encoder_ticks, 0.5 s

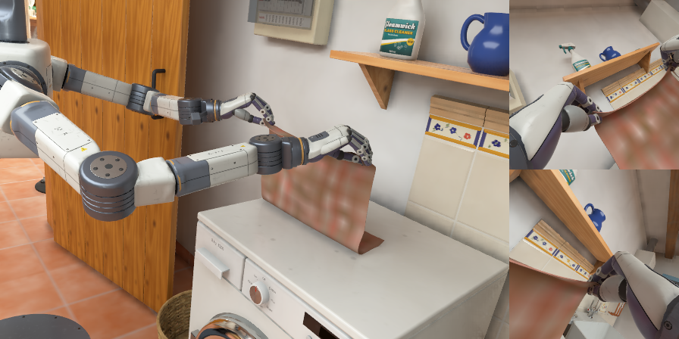R joints 58 56 -49 76 -23 -25 89, 782 -485 1095, 86 -20 -47, 46 -10 88, 0, tips 12 42 125, 22 51 126, 3 52 126, -12 47 122, -28 49 110. L joints 74 4 -79 84 -22 -52 87, 684 -180 1095, 80 -36 -48, -44 19 -88, 0, tips 16 -44 125, 23 -52 126, 4 -47 126, -12 -45 121, -28 -49 109. Torso joints 649. Base. Camera 203 -1236 1361, 37 87 -33, 93 -36 11
2712,2687,1485,2913,1782,1764,3066,0,12,42,125,22,51,126,3,52,126,-12,47,122,-28,49,110,2894,2094,1145,3000,1799,1451,3043,0,16,-44,125,23,-52,126,4,-47,126,-12,-45,121,-28,-49,109,649,0,0,2048

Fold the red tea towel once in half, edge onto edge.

2536,2818,1521,3042,1757,1760,3178,0,17,59,119,20,41,122,5,46,123,-12,48,122,-28,49,110,2813,2065,1088,3086,1793,1314,3017,0,17,-61,118,20,-39,121,5,-42,123,-12,-45,121,-28,-49,109,650,0,0,2048
